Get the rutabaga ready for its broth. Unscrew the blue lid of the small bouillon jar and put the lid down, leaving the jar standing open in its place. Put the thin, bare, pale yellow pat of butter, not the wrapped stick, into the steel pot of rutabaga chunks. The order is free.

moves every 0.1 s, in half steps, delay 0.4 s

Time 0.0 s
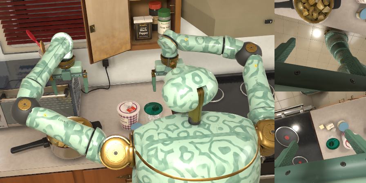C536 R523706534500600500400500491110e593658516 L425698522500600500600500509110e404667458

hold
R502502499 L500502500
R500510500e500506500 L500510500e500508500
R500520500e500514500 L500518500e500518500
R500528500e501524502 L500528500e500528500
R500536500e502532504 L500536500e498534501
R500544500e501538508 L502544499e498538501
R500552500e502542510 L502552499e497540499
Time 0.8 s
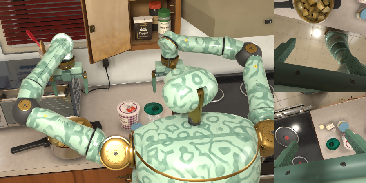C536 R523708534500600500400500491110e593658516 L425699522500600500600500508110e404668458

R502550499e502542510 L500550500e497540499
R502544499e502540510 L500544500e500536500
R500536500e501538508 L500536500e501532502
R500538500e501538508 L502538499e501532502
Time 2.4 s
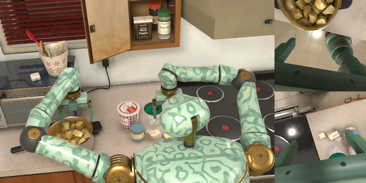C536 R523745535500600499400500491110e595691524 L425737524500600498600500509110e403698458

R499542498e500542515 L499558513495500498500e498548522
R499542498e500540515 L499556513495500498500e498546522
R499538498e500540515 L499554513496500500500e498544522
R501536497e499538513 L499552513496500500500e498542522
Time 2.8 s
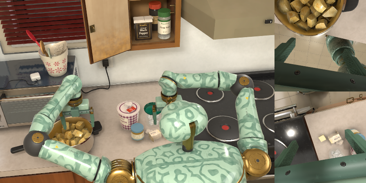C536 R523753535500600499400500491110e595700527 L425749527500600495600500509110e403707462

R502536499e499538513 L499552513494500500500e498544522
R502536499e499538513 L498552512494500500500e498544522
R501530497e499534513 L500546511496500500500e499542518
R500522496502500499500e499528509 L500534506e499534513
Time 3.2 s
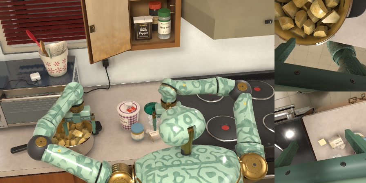C536 R523762535500600499400500491110e596709530 L424761530501600491600500509110e402717467

R500510496 L499520503498500501500e499522509
hold
L502500499
R501502497
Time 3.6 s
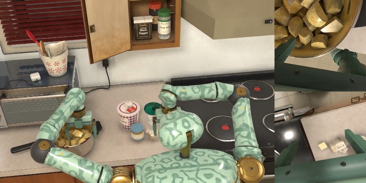C536 R523770535500600500400500491110e596718533 L424772533501599487600500509110e402728472

hold
hold
R500500500500502500500
L499498498
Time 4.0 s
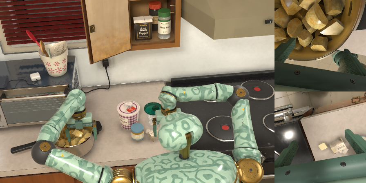C536 R523770534500600500400500491110e596718533 L424773533501599486600500509110e402729472

R499500498503504501500 L499496498502500499500
R497498499503508503500 L500496500
R498496501503512503500 L502494499503500501500
R496496502503514503500 L502492499504500500500
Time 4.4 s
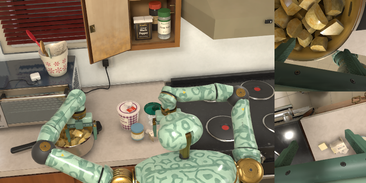C536 R523770534500600500400500492110e596718533 L424773533501599486600500509110e402729472

R496496502505516502500 L500490500
R496496502508518503497 L500490500504502500500
R494496502508522503500 L501490502504502500500e497506499
R494496502509524505500 L501490502504502500500e496512500
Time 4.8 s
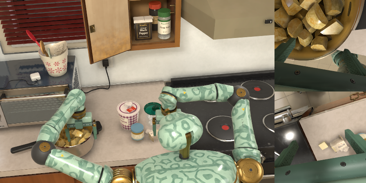C536 R523770534499600502400499499110e596718533 L424772533501599488600500509110e402729472

R493496503509528505500 L501490502506500500500e496510500
R494496502509530505497 L503488501506500500500e497506499
R493496503511532506500 L503486501507502501500e497506499
R491496504511532506500 L502488504507502501500e496512500
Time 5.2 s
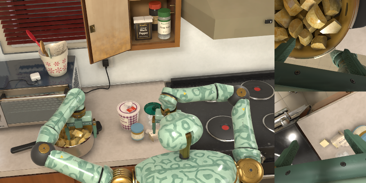C536 R522769535497600507401496513107e596717533 L424770534501600491600500508110e401730471

R491496504511532506500 L502492504509502501500
R491496504511534506500 L503494503506500500497
R493496503511534506500 L505496502504502500500
R493498505511534506496 L508496503502504499500e499508507
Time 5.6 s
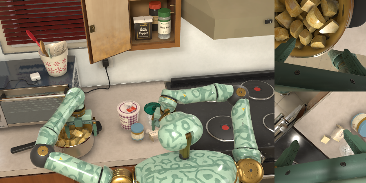C536 R520768536496599516407490535104e595716532 L425768534500600496600500507110e401732471

R491500504511532511500 L510498502502506499500e499508509
R489498505510530513500 L512498502500506500495e499506509
R489498505511530515500 L516496502e502500510
R489500505511530515497 L517498504500504500500e503500512
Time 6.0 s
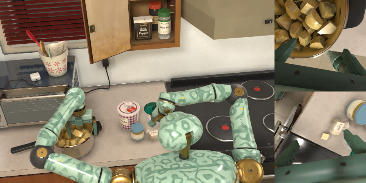C536 R518767537496597525419483556102e593714531 L425767535500600500600500505107e400733470

R489502505511530515500 L518500506502506499500e502502510
R487500505511532515500 L518498506502506499495e502502510
R488500503509532516500 L519498505502504499500
R488500503510530518497 L521498504500504500500
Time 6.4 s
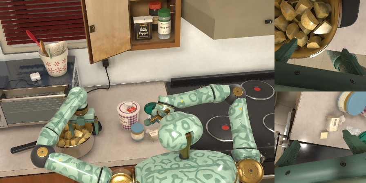C536 R515767538493594534439469573097e591714531 L428766536500600500600500501102e400734473

R488500503511530517500 L521498504500504500500
R486500504511530515500 L521500504502506499495
R486500502511530515500 L519500505
R488500503509530516500 L519498505500504500500
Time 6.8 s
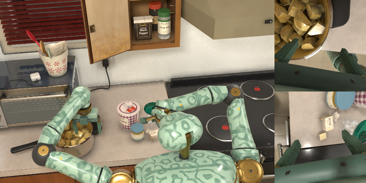C536 R513768539491590542461458582094e588714531 L432766537501600501600499498097e401734475

R488500503508528518500 L519498505500506500500
R486502504509526522496 L517498504
R486504502510526524500 L515500505500504500500
R486504502508526525500 L515500505500504500496
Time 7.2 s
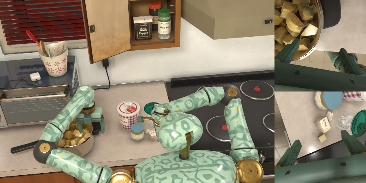C536 R510768540492586550483449584094e585714530 L436766538501600502600499495092e402733477

R486504502507526523500 L516500506500504500500
R486506504507526523497 L516498506500506500500
R486506504508524525500 L515498505
R486508502508524525500 L515498505500504500500
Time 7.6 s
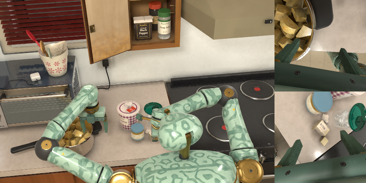C536 R507769541489581557509443582090e582715530 L440766540501600501600499491092e403731479

R486508502509526522500 L518498506500504500500
R486508504509526522500 L518498506500504500496
R486508504508526525500 L515500505500506500500
R486510502508524525496 L515500505
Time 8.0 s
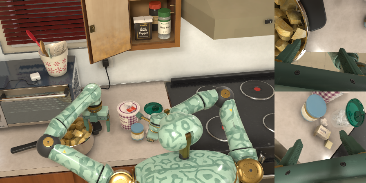C536 R504770542486576564534443575087e579717531 L443766541501600501599500488088e404730482

R486508502507522527500 L515500505500504500500
R485508500508520529500 L516500506500504500500
R486510502506518530500e483504496 L516500506500504500497
R484512502506518530497e481496491 L516498506500504500496
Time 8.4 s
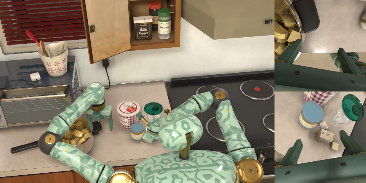C536 R501772543487569571557447563087e574718531 L446766543501600501599500484084e406729484

R484512502506518530500e479492487 L516498506500506500500
R486512502506518530500e479492487 L516500506500506500500
R486512502505518528500e479492487 L516502506500504500500
R487512501505518528500e476492484 L515500505500504500500
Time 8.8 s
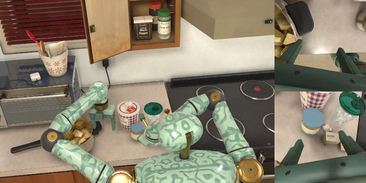C536 R498774543484563576576459550080e570720531 L449766544500600501598500481080e407728487

R487512501506516526500e473492481 L513500505
R489510500506514524497e476494484 L511500506500504500497
R489510500504512520500e478502490 L510500504
R492510501503510518500 L510498502500502500500
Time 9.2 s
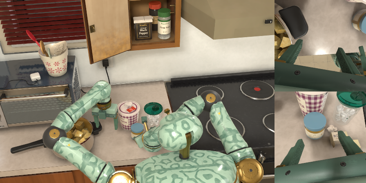C536 R494778544481555582591477536080e564718527 L453767546500600500597500477080e410727490

R494508500504510516500 L507498501500502500500
R495506498504508514500 L505498502
R495504498502506510500 L505500502500502500500
R496502500501504508500e490496491
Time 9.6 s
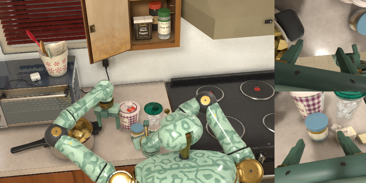C536 R492780544481549585596489527077e560718525 L455767547500600500597500475077e411726491

L503500501
R499500498502502504500e495488489
hold
hold
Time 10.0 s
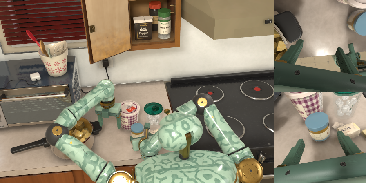C536 R491781545482546587598498522077e557720524 L456767548500600500597500474077e411726492

hold
hold
hold
L501498497
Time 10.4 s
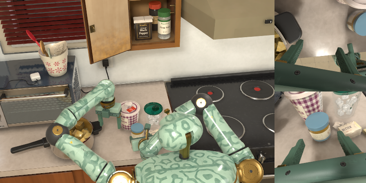C536 R490781545481545587598500521077e556718522 L456767548500600500597500474077e412726493

hold
R501498497
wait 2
R500498500 L504498500
R499500503 L507498501
R498504505 L514498503
R497506508502500499500 L519500503500502500500
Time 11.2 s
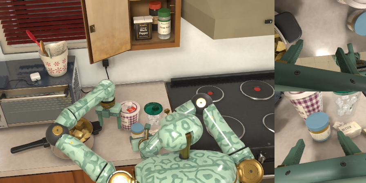C536 R490781544481545587598500521077e556718522 L456767548500600500597500474077e412726493

R498508510 L524500505
R496508510503500501497 L529498507
R496508512503500501497 L534498508
R497508514503500501500 L533502506
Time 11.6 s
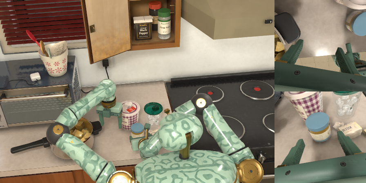C536 R490782545482545587598500521077e556718522 L458766548500600500597500474077e412725494

R497510514504500500500 L531502507
R497510514 L532500508
R497508514503500501500 L530500509499502498500
R497508514503500501500 L530502509
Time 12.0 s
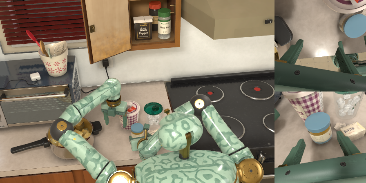C536 R489784548482543588598500520074e555720523 L464766550500600500596500473077e416724497

R497508514503500501500 L530502509502502499500
R497506514503500501500 L530502509
R497508514503500501500 L529502507
R497510514 L529504507500500500497
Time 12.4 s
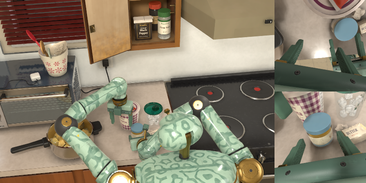C536 R488786551482541589598500520074e554722523 L470767552500600499596500473077e420722501

R497508514502498499500 L528508510500502500500
R497508514 L528510510
R497508514503500501500 L529512507
R497508514 L528514506
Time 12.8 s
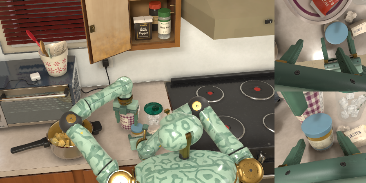C536 R488788555482540590598500520074e553724524 L476768554500600500596500472077e424722505

R496506510 L526514504
R497506508 L520510502500502500500
R498504505 L513506501
L507504501
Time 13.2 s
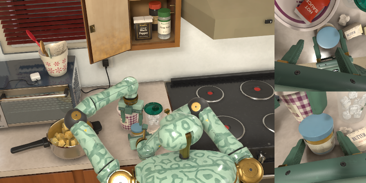C536 R487790558481538590598500521074e553726525 L482770556500600500596500471074e428722509

R500498500
hold
hold
hold
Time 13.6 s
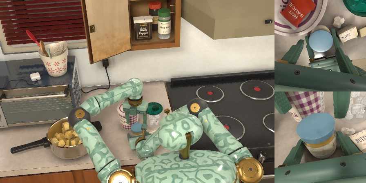C536 R486791560481538591598500520074e553728526 L487773557500600500595500470074e431722512

R502500499500500500492 L499504498
R502500499500500500486 L499508498
L498512501
R499500498500500500490 L498514501
R499500498500500500490 L499516498
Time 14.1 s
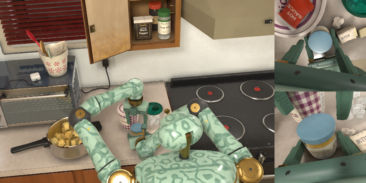C536 R486791560481538591598500521074e553728526 L487773557500600500595500470074e431723512

R499500498500500500490 L499518498
L500520500
L500520500
L502514499
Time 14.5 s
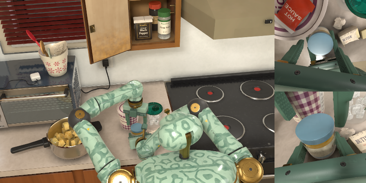C536 R486791560481538591598500521061e553728526 L487776557500600500595500470074e430724512

L501508497
L499504498
hold
hold
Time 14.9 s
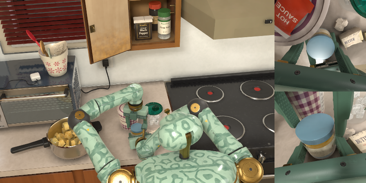C536 R486791560481538591598500520061e553728526 L487780557500600500595500470074e430726513

L500498500500500500460
L500498500500500500460
L502500499500500500460
L500500500502500499490
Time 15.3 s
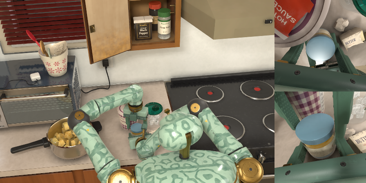C536 R486791560481538591598500520061e553728526 L487781557500600500595500470074e429727513

L500500500500500500490
L500500500500500500490
hold
hold
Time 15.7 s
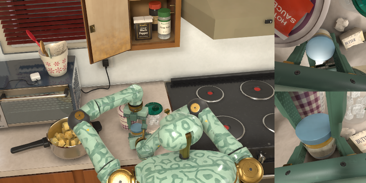C536 R486791560481538591598500521061e553728526 L487781557500600500595500470061e429727513

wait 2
L500500500500494500500
L500500500500488500500
L499500498500480500500
R502500499 L499500498500472500500
L500500500500468500500
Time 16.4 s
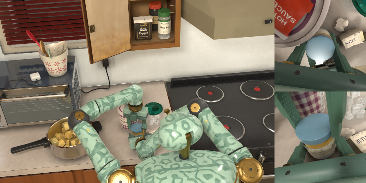C536 R486791560481538591598500521061e553728526 L487781557500600500595500470061e429727513

L500500500500464500500
L500500500500458500500
L500500500500454500500
L500500500500450500500
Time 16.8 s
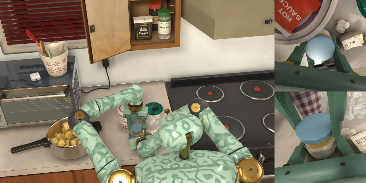C536 R486791560479538590597500523060e554728527 L487781557500600500598500480061e429726513

L500500500500448500500
L500500500500446500500
L500498500500444500500
L499500498500442500500
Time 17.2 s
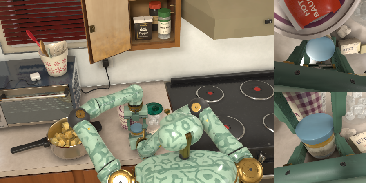C536 R486791560478538590597500524060e554728527 L487781557500600500600500504061e430723512

L499500498500440500500
L499500498500440500500e504494498
L499498498500444500500
L499500498500450500500
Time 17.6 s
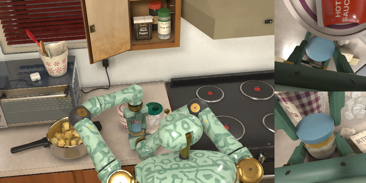C536 R486791560481538591598500521060e553728526 L487781557501600500590500543061e432719510

L499500498500456500500
L499500498500466500500
L499500498500476500500
L499500498500486500500
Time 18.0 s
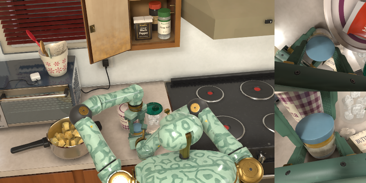C536 R486791560481538591598500521060e553728526 L487781557501600500564500577061e433717509

hold
hold
L499500498500502500514
L499500498500502500509
